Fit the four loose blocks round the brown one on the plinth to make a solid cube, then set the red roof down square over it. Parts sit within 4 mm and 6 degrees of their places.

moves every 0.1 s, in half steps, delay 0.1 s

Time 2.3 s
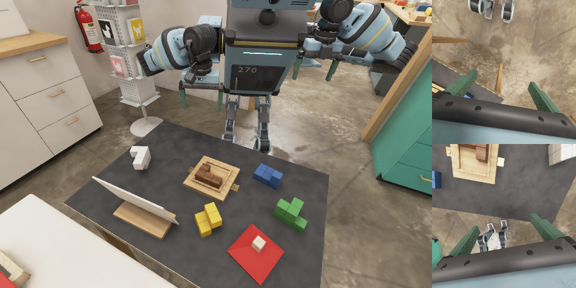C542 R489591395500600500400500506110e438568444 L587574422500600500600500494110e656554428

hold
B503499500
B511495499
B522490497
B534485496
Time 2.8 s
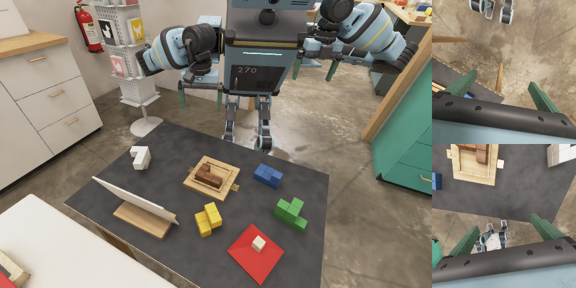C542 R488590394500600499400500506110e437568442 L587574421500600500600500494110e655554426

B543482495
B551478495
B556476494
B559474493
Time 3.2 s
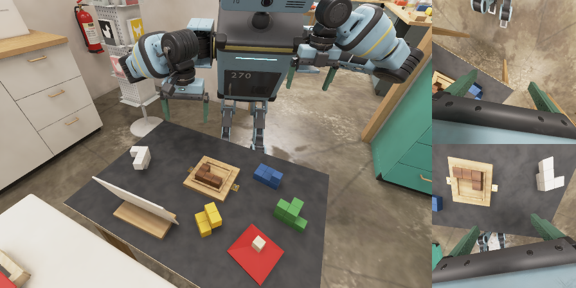C542 R476590375500600500400500508110e428568427 L575574400500600500600500492110e645554408

B560474493
B559474494
B556476494
B549478494
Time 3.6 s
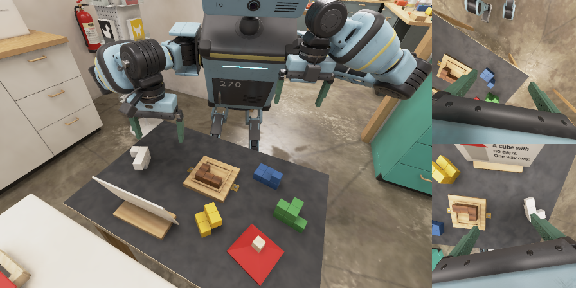C542 R460591351500600500400500510110e413568405 L559574374500600500600500490110e629554381

B542482495
B533486497
B523490498
B512495498
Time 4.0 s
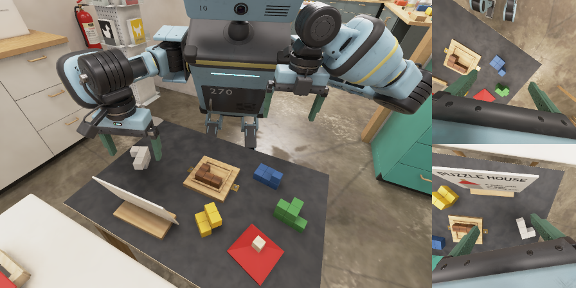C542 R450591337500600500401500511110e402568389 L549574359500600500599500489110e618554362

hold
hold
hold
hold
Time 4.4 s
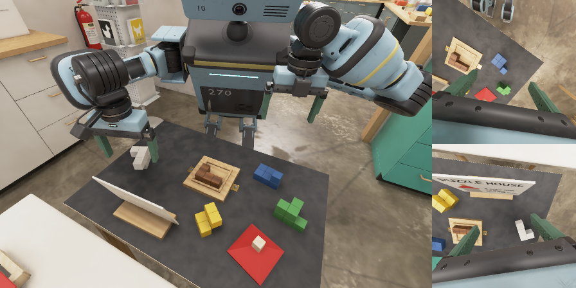C542 R448590335500600500401500511110e400568386 L548574357500600500599500488110e616554359

hold
hold
hold
R500500500500504500500 L500506496500506500500
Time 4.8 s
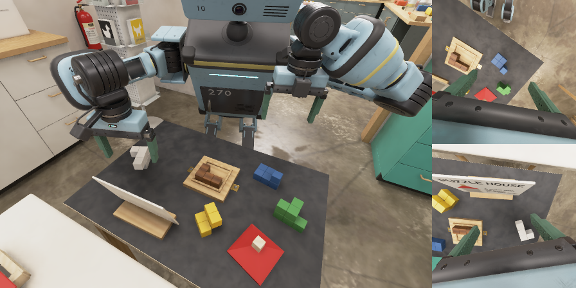C542 R448591335500600500401500512110e400568386 L547574356500600500599500488110e616554359

R497500499500512500500e495488504 L500516489500514500467e508498505
R493500498500530500500e490474508 L503536475500530500500e523494509
R490498497500548500484e486462514 L507554461500546500460e528492517
R489500498500562500500e485454516 L507572452500554500460e526494518
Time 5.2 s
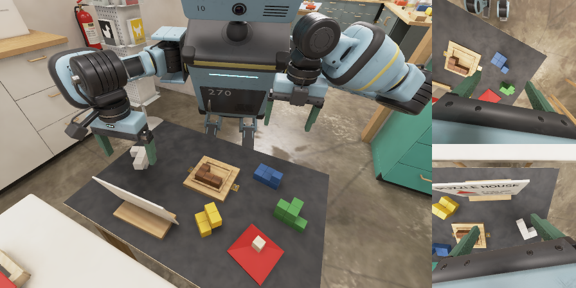C542 R447591335500600500404500527109e399566387 L548579352500600500596500472087e618554360

R488500496500570500475e484448519 L506580455500552500469e523498510
R484500498500572500500e486454518 L503588469500536500500e515518505
R484498498499572498500e491472516 L500588483498518501500e509534501
R487502499500566500500e495490510 L500582496e506540500
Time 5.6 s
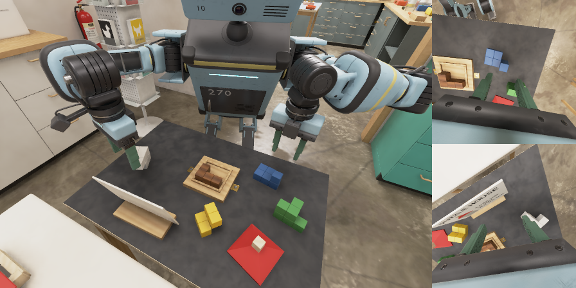C542 R444591334500600500429500571077e396556391 L549597344500600500583500444049e622554362

R489506498500558500500e494498507 L500566500498502501500e504532500
R493520498500540500500 L498544501e504522500
R496534501500520500500 L498522501e500508500
R498534501500508500500 L498508501e497504499
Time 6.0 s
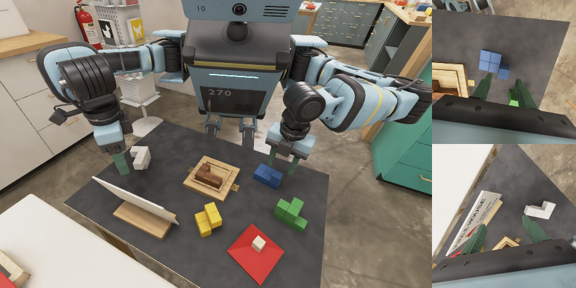C542 R442594334500600500460500591077e395555392 L548609344500600500582500443049e623561362

R500522500 Le500500500
R502512499 L500500500
hold
R500500500
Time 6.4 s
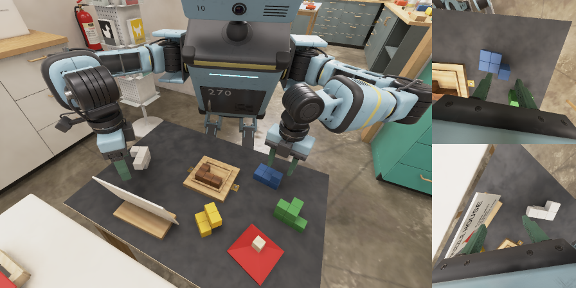C542 R442598334500600500461500592077e394557393 L548610344500600499582500443049e623561362

hold
L500502500
L500510500
L499522498
L499538498
L500548500500500500490
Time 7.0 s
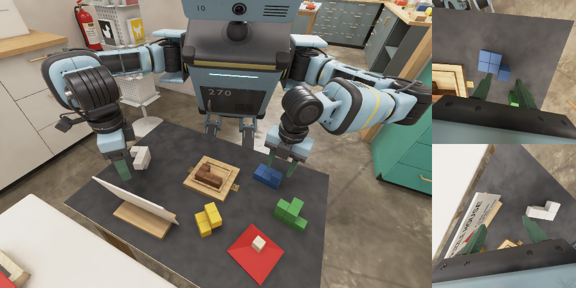C542 R442598334500600500461500592077e394557393 L548612344500600500582500443049e623563362

L500544500
L499528498
L500514500
L500504500
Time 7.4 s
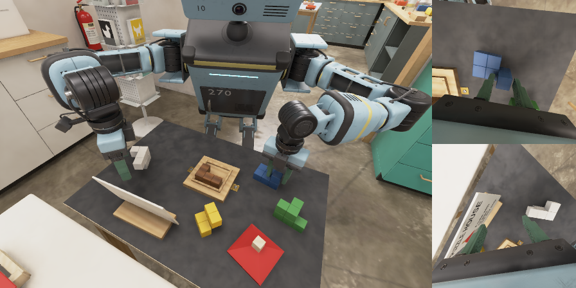C542 R442598334500600500461500592077e394557393 L548621344500600500582500443039e623567362

hold
L500500500500500500477
hold
hold
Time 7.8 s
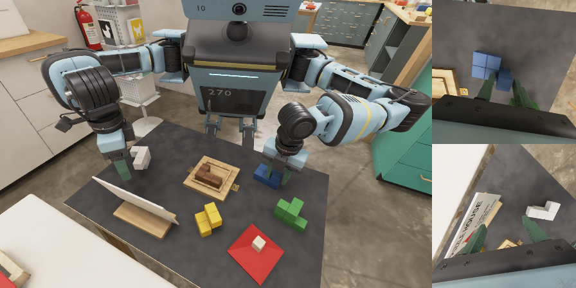C542 R442598334500600500461500592077e394557393 L548621344500600500582500443038e623567362

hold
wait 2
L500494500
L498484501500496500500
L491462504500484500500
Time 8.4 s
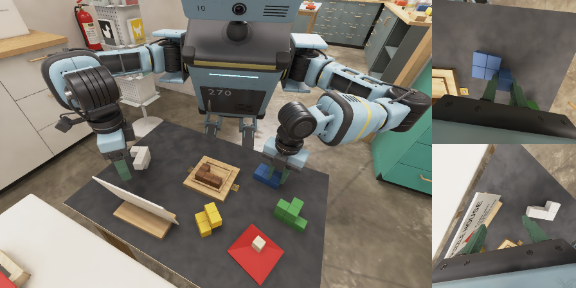C542 R442598334500600500461500592077e394557393 L548621344500600500582500443026e623567362

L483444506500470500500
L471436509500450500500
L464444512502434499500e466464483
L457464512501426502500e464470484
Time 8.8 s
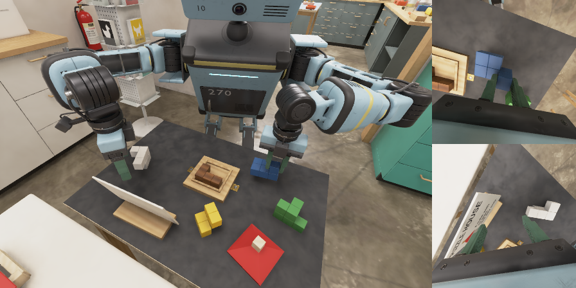C542 R442598334500600500461500592077e394557393 L544609345500600499595500469029e620563360

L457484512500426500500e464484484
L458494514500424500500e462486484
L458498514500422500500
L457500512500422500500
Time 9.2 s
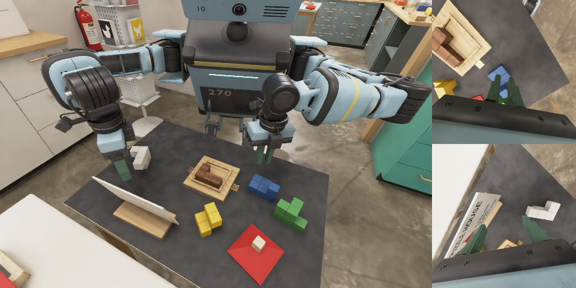C542 R442598334500600500461500592077e394557393 L535606348500600500597500524016e612558357

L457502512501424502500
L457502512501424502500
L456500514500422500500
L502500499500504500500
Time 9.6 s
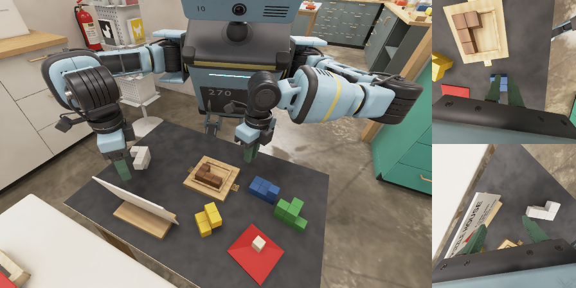C542 R442598334500600500461500592077e394557393 L526606351500600500569500572016e604556354

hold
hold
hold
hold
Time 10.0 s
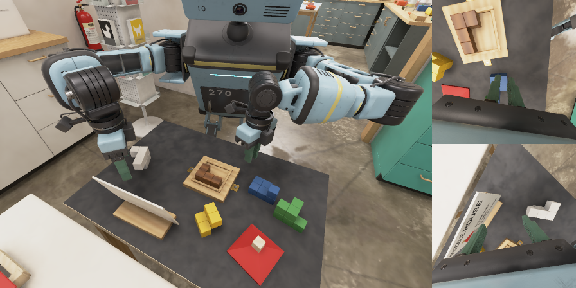C542 R442598334500600500461500592077e394557393 L527606351500600500575500566016e604557354

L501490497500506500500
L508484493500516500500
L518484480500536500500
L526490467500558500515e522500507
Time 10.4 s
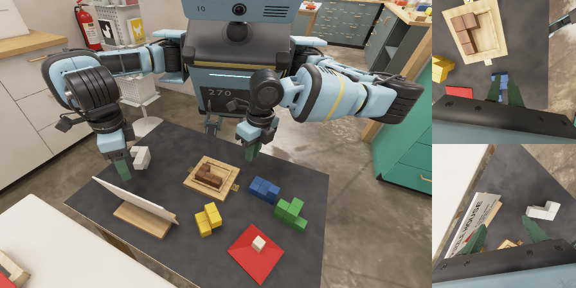C542 R442598334500600500461500592077e394557393 L528604349500600500581500559016e604556354

L532496460500572500500e524504508
L534500459500580500527e524506508
L537500456500582500500
L537498456500582500504
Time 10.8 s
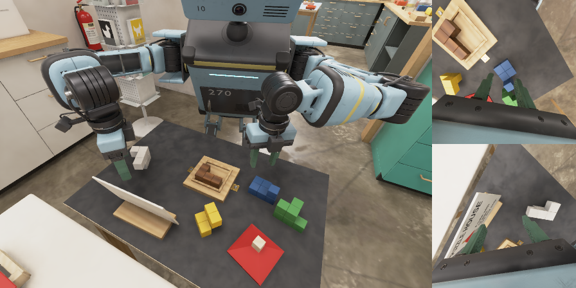C542 R442598334500600500461500592077e394557393 L535603341500600500600500509047e609557356

L535500457498580501500
L530506461498572501500
L522522473499552498500
L511534485499532498500
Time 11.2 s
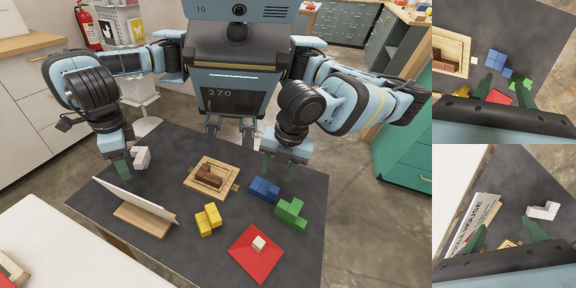C542 R442598334500600500461500592077e394557393 L542603332499600500589501455049e614560357

L505534492500514500500
L501526497500504500500
L500514500
hold
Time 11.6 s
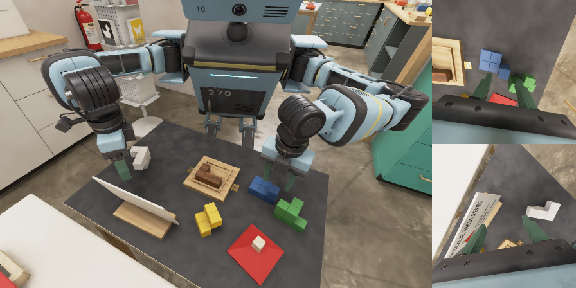C542 R442598334500600500461500592077e394557393 L543610331500600500585500447049e615563357

hold
hold
L500510500
L500522500e503504501
L500538500500502500500e503510501
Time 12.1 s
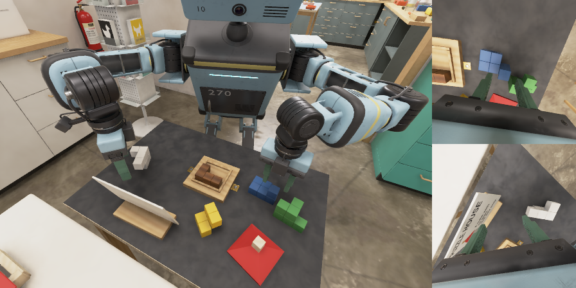C542 R442598334500600500461500592077e394557393 L543612331500600500585500447049e615564357

L500546500500502500490
L499542503
L499528503
L500512500
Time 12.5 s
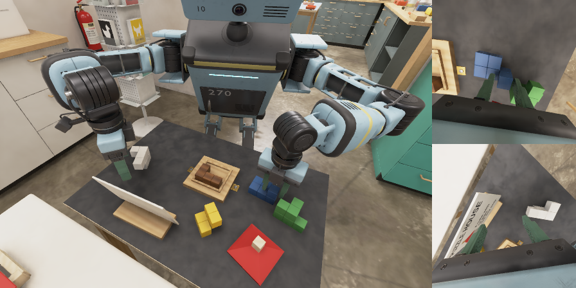C542 R442598334500600500461500592077e394557393 L542620331500600500584500446039e615567358

L500504500
hold
L500500500500500500476
hold
hold
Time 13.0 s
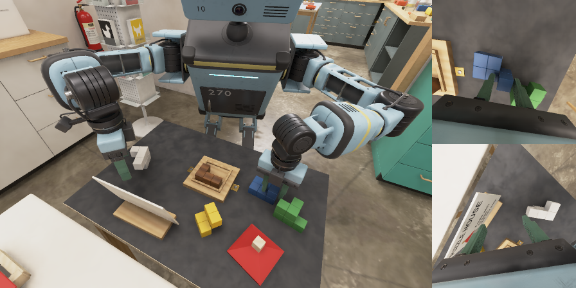C542 R442598334500600500461500592077e394557393 L542621331500600500584500446032e615568358

hold
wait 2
L498492501500498500500
L494480502500494500500
L489454506500482500500
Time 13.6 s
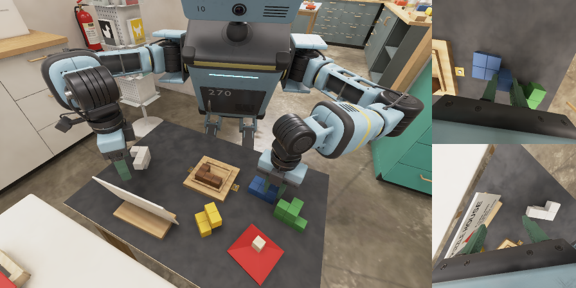C542 R442598334500600500461500592077e394557393 L542621331500600500585500447026e615568358

L485434510500464500500
L474436516500444500500
L463448521500428500500
L460470524500422500500e470478490
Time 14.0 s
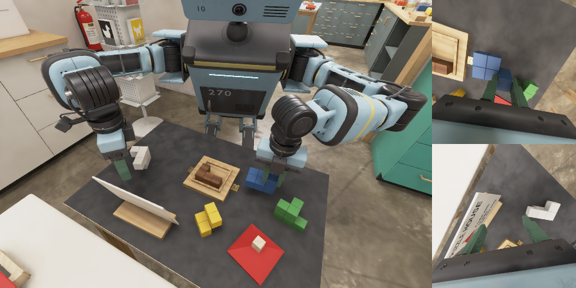C542 R442598334500600500461500592077e394557393 L540611332500600500593500464026e612563357

L459486526501418502500e469480491
L459498526501418502500
L459500526501418502500
L461500526500420500500
